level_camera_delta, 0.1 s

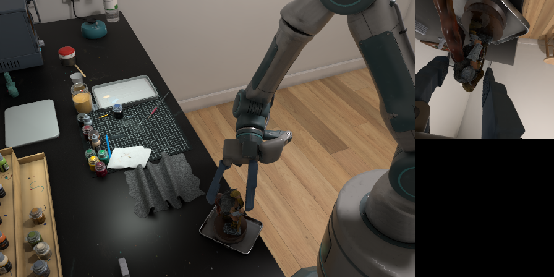R 83 652 525, -10 42 -90, 100 3 -10, 68. Camera 760, 0 66 75, 100 0 0

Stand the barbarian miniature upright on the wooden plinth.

R500500500500500500503
